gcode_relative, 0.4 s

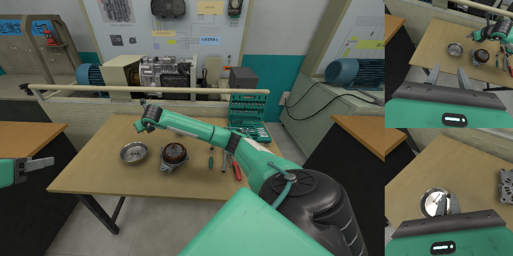R 743 -271 177, 69 0 -72, 1 -100 1, 10. L 550 73 363, 59 -50 -64, -65 -76 -1, 44. Camera 120 -58 653, 59 -53 -62, -67 -75 0

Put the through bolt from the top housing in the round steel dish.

T1 G91 G1 X-9.0 Y59.4 Z-60.7 A-0.2 B-3.5 C5.5 S8.3
